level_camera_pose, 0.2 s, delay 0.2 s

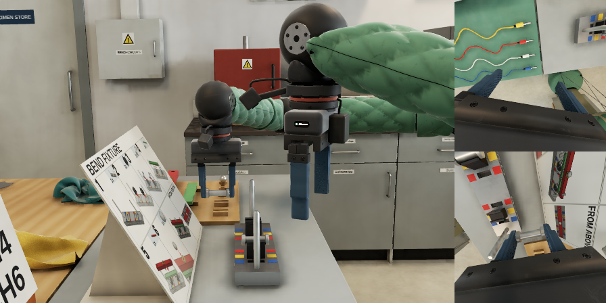R -28 300 1031, 0 100 0, -100 0 2, 53. L 111 187 613, 0 100 0, 40 0 92, 110. Camera 420, 0 20 98, 100 2 0
R493575508500600500400500502053 L528547403500600500540500592110

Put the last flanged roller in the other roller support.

R506575498500600500400500502043
